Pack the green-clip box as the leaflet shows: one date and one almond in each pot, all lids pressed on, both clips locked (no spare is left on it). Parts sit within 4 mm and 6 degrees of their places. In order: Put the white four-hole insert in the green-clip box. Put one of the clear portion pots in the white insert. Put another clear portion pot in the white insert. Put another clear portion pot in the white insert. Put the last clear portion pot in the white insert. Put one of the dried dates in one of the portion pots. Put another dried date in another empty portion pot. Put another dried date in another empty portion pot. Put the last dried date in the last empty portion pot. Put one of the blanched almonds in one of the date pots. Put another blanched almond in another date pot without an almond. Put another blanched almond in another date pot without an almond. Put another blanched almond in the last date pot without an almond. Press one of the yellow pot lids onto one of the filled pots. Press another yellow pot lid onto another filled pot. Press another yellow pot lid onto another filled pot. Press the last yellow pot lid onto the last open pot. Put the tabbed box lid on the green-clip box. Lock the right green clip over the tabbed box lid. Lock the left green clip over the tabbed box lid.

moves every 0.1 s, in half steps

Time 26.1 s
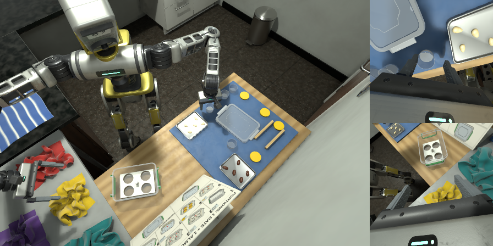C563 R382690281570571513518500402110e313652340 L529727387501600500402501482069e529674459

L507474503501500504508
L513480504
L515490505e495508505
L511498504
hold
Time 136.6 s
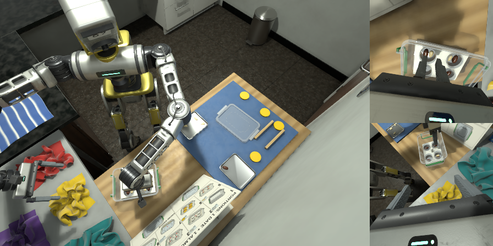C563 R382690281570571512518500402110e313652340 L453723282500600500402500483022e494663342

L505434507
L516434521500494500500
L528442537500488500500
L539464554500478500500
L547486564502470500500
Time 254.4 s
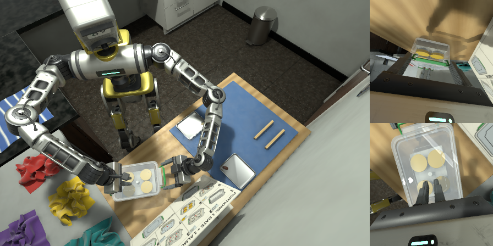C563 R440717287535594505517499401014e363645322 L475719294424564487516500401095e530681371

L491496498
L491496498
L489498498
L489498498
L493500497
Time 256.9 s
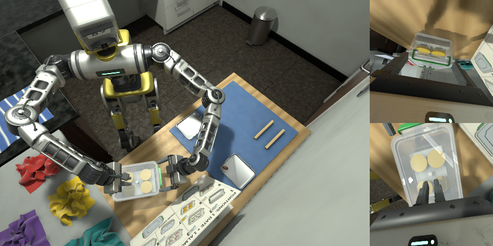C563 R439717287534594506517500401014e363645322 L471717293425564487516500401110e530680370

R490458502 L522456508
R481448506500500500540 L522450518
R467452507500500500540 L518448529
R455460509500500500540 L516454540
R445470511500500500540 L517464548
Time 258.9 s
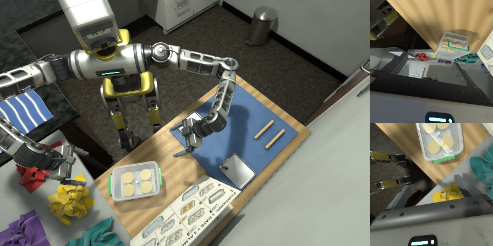C563 R400694295534594505517500401110e326633336 L486695324425564487516500401110e545668400

hold
R500500500
hold
hold
hold
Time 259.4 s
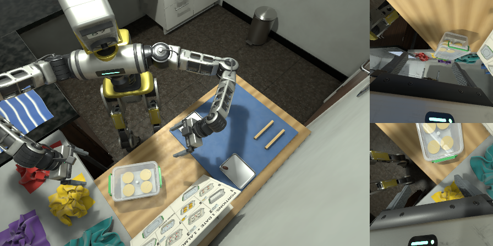C563 R400694295534594506517500401110e326633336 L486695324425564487516500401110e545668400

done
